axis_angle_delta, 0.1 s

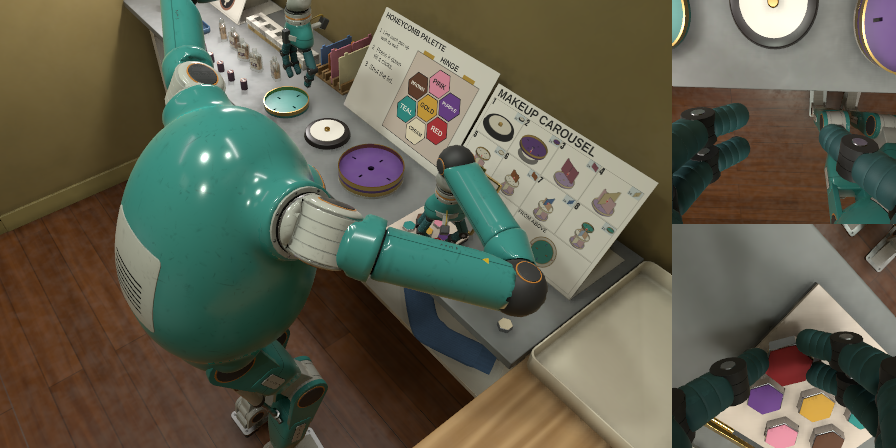R 391 -190 851, -2 2 -100, -73 68 3, 18, tips 0 -18 144, 12 15 145, -12 20 146. L 357 300 1041, -1 1 -100, -1 -100 -1, 42, tips 0 30 145, 12 -29 146, -12 -29 146. Base. Camera -300 -773 1850, 39 56 -73, 81 -58 -1

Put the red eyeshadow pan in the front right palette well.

right position: 0.1 1.7 -0.3; rotation: 0.23 -0.07 0.97 2.1; gripper: 0.3; thumb: 0.0 1.1 -0.4; index: 0.0 -0.5 -0.2; middle: 0.0 -1.3 -0.4
left position: 0.0 0.0 0.0; rotation: -0.91 -0.42 0.02 0.1; gripper: 4.3; thumb: 0.0 0.0 0.0; index: 0.0 0.0 0.0; middle: 0.0 0.0 0.0
